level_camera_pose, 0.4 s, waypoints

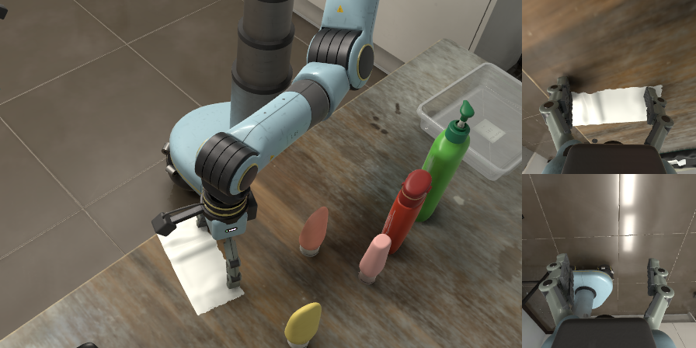R -542 858 926, 0 100 0, -69 0 72, 104. L -5 815 494, -1 100 0, 35 1 -94, 103. Camera 1576, 6 77 63, 100 -7 0
R364715481500600500431500572104 L499704373499600500535501406103

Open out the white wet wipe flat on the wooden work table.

R364714481 L501705371500600501493501400104
